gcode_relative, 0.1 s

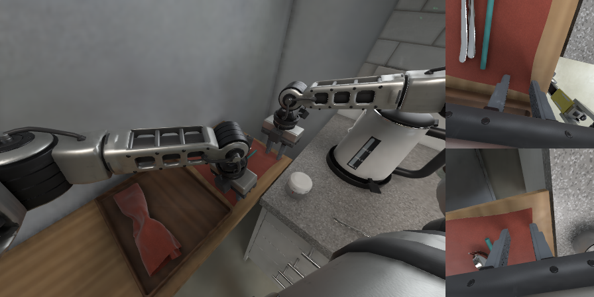R 414 -342 29, -2 5 -100, -92 -40 0, 32. L 330 -151 28, 5 -11 -99, -92 -40 0, 32. Base. Head -22 45. Camera 115 -30 444, 66 -27 -71, -37 -93 0

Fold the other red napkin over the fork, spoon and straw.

T1 G91 G1 X-0.5 Y0.2 Z-2.3
T2 G91 G1 X0.8 Y0.1 Z-3.4
